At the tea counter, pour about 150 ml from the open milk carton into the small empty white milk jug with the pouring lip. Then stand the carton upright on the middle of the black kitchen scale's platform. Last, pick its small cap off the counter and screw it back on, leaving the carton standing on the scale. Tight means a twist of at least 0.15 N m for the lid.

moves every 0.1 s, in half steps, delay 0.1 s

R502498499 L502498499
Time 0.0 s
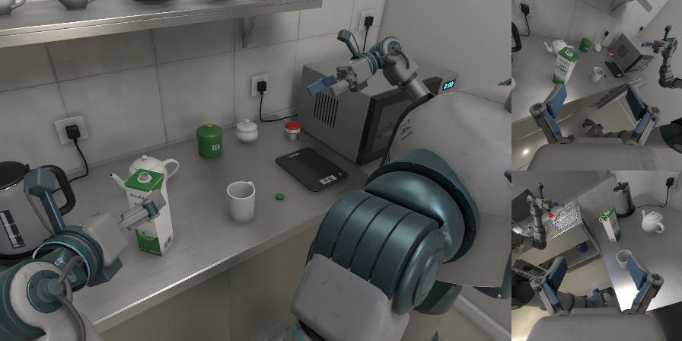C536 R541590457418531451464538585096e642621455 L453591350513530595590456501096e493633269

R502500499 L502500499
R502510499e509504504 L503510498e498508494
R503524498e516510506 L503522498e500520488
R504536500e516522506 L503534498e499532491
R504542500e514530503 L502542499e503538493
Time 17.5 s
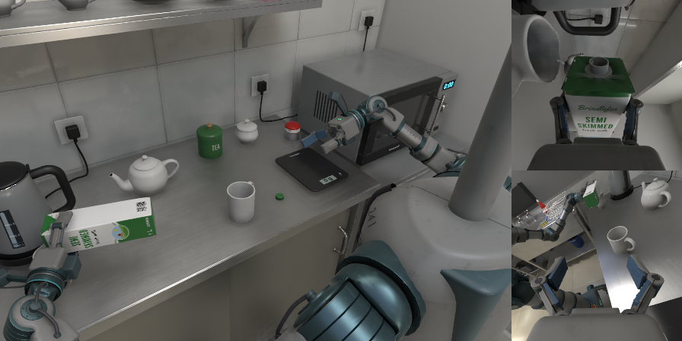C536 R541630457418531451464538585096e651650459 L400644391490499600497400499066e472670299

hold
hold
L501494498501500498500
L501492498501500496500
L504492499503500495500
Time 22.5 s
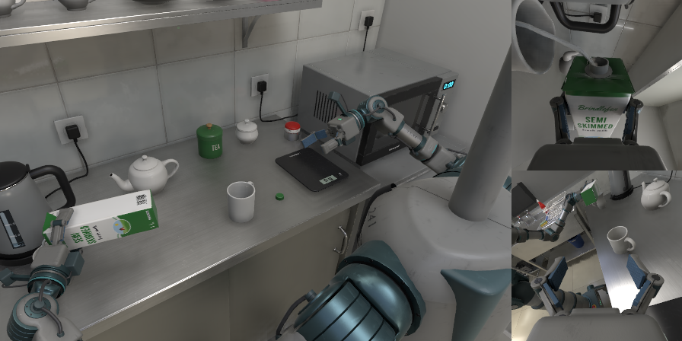C536 R541630457418531451464538585096e651650459 L402642391490498599490401497066e472670298

L504494499501500498500
hold
hold
hold
hold
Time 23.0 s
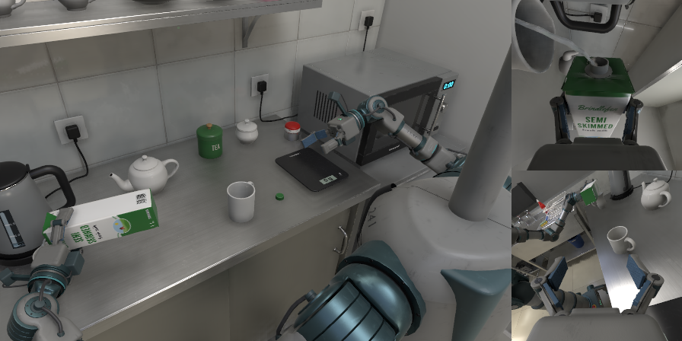C536 R541630457418531451464538585096e651650459 L402642391490497599489401496066e472670298

L501494498
hold
hold
L502496499501500498500
hold
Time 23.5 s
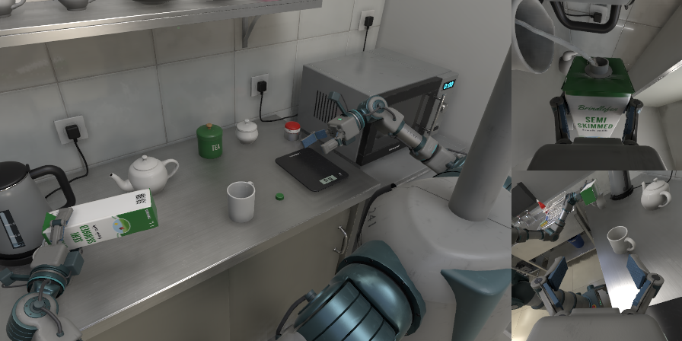C536 R541630457418531451464538585096e651650459 L402642391490497599489401496066e472670298

hold
hold
hold
hold
hold
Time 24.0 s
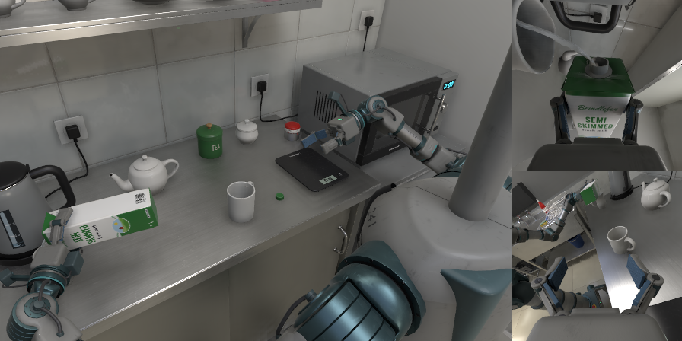C536 R541630457418531451464538585096e651650459 L402642391490497599488401496066e472670298

hold
hold
hold
hold
hold
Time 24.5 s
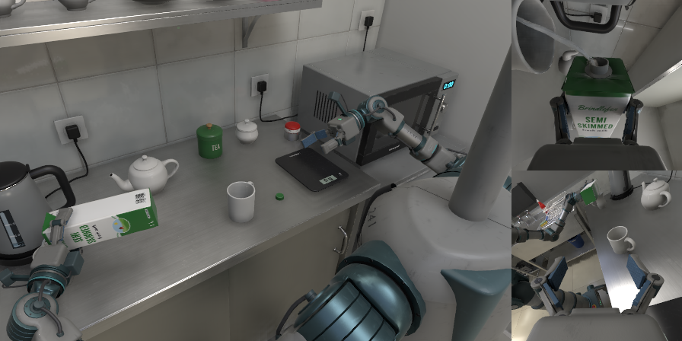C536 R541630457418531451464538585096e651650459 L402642391490497599488401496066e472670298

hold
hold
hold
L504494499501500498500
hold
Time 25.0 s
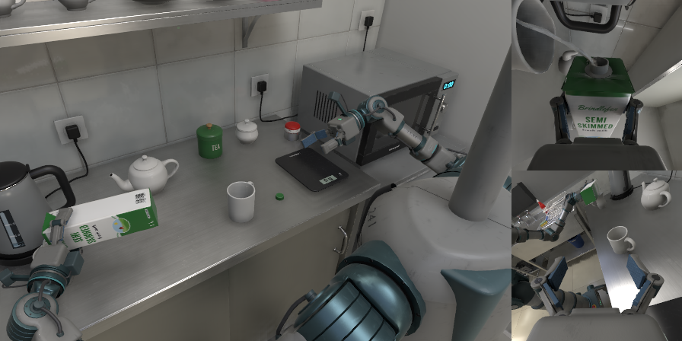C536 R541630457418531451464538585096e651650459 L402642391490497599488401496066e472670298

hold
hold
hold
L501494498499500498500
hold
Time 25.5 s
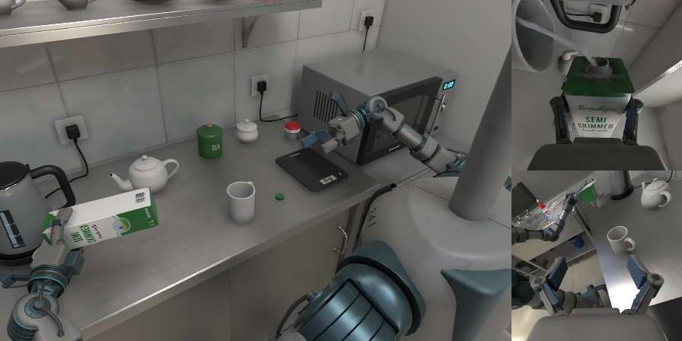C536 R541630457418531451464538585096e651650459 L402642391490497599487401496066e472670298

hold
hold
hold
hold
hold
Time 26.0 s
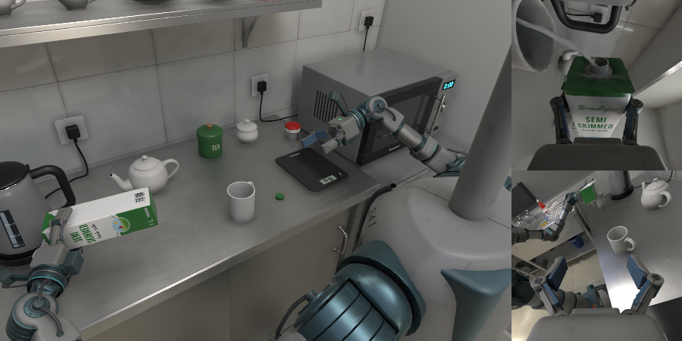C536 R541630457418531451464538585096e651650459 L402642391490497599487401496066e472670298

hold
hold
L502496499502500499500
hold
L504496499501500498500
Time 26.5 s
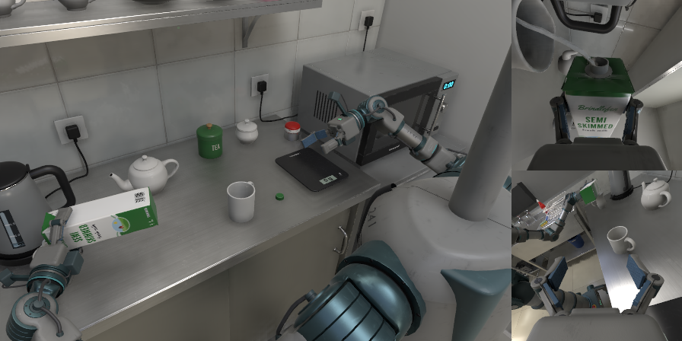C536 R541630457418531451464538585096e651650459 L402642391490497599487401496066e472670298

L504494499
hold
hold
hold
hold
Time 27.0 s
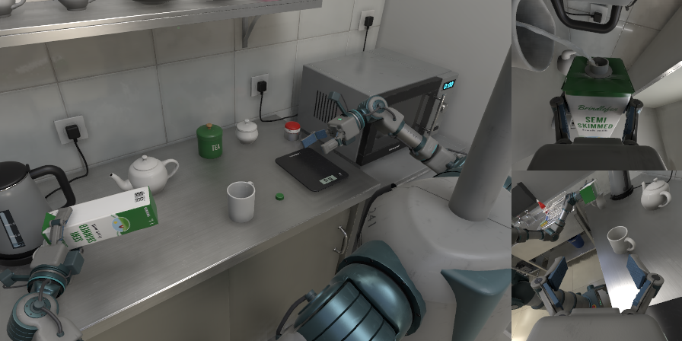C536 R541630457418531451464538585096e651650459 L402642391490497599486401495066e472670298

hold
hold
hold
hold
hold
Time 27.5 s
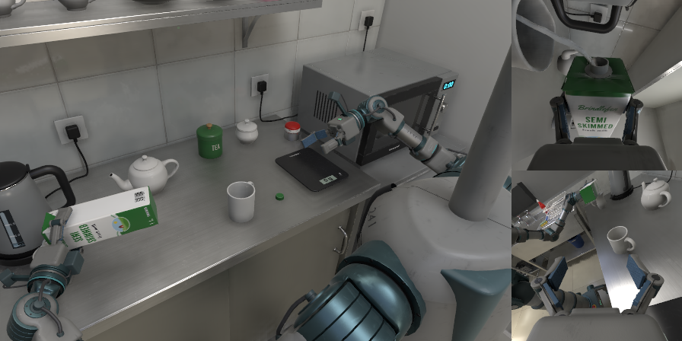C536 R541630457418531451464538585096e651650459 L402642391490497599486401495066e472670298

L501496498501500498500
hold
hold
L502494499
hold
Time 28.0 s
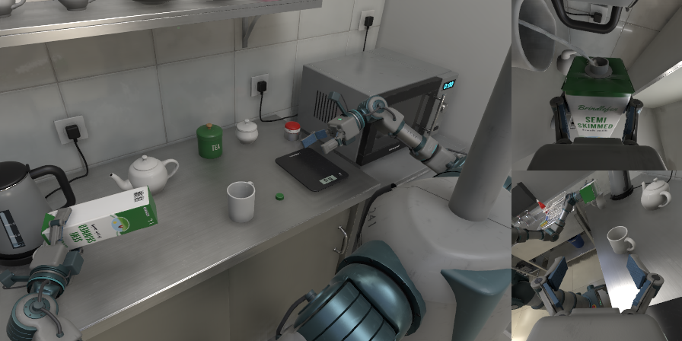C536 R541630457418531451464538585096e651650459 L402642391490496599485401495066e472670298

hold
hold
hold
hold
hold
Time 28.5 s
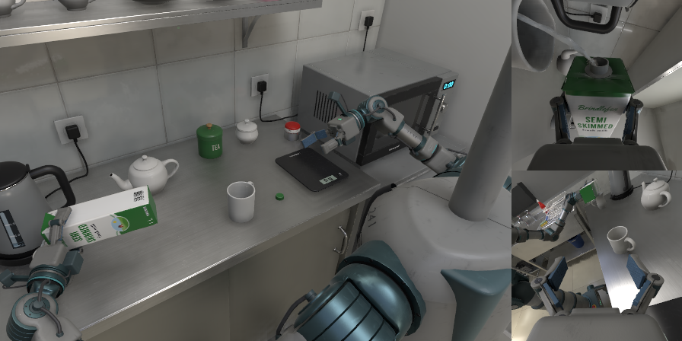C536 R541630457418531451464538585096e651650459 L402642391490496599485401495066e472670298

hold
hold
L504496499499500498500
Le501504510
L501494498501500498500
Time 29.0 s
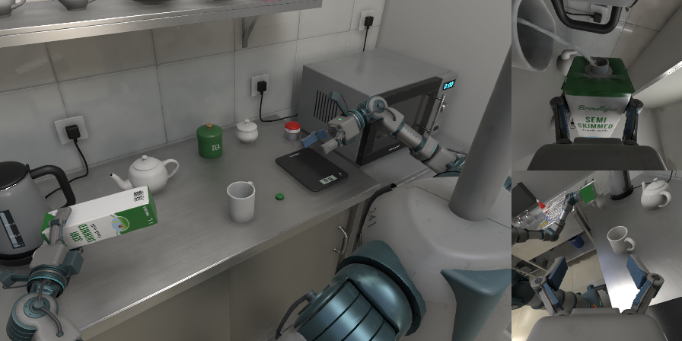C536 R541630457418531451464538585096e651650459 L402642391490497599484401495066e472670298

L502496499502500499500
L502498499498500507500
L504502499496500514500
L499508496495500518500
L493514496494500521500
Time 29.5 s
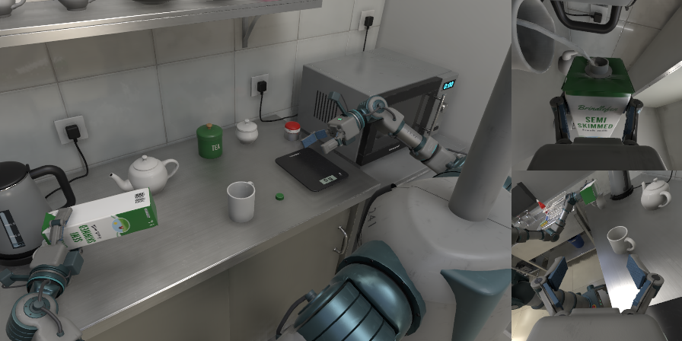C536 R541630457418531451464538585096e651650459 L402642391490497599489401496066e473671299

L495510497494500521500
L499506498495500518500
L504500499496500514500
L504498499497500509500
hold
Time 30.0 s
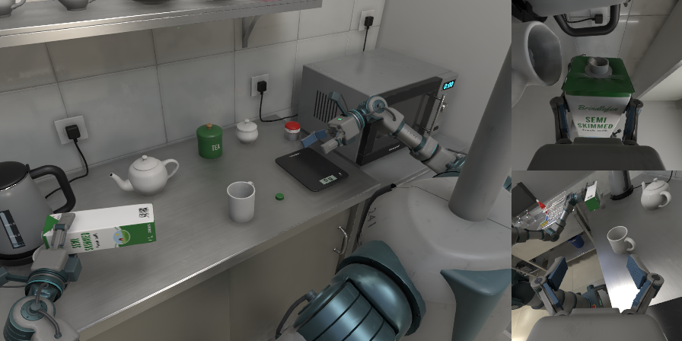C536 R541630457418531451464538585096e651650459 L401646391491501600508400502066e472671299

hold
hold
hold
L501494498500500500500
hold
